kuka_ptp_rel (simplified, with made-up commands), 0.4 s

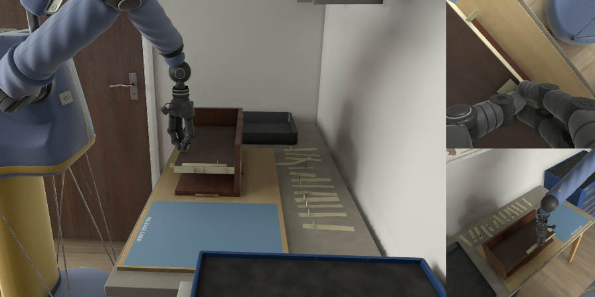R joints 126 25 -118 128 -62 18 55, 572 -53 148, 0 0 -100, -72 70 0, 0, tips 0 -6 175, 15 6 176, -15 6 177. Torso joints 610. Base. Camera 815 -1462 649, -6 94 -34, 100 7 0

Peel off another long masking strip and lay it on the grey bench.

PTP_REL {A1 0.28, A2 -0.17, A3 0.58, A4 -0.16, A5 -0.27, A6 0.66, A7 0.22}
SET_thumb({thumb_x 0.0, thumb_y 8.9, thumb_z -5.4})
SET_index({index_x 0.0, index_y -7.2, index_z -3.6})
SET_middle({middle_x 0.0, middle_y -7.5, middle_z -4.2})
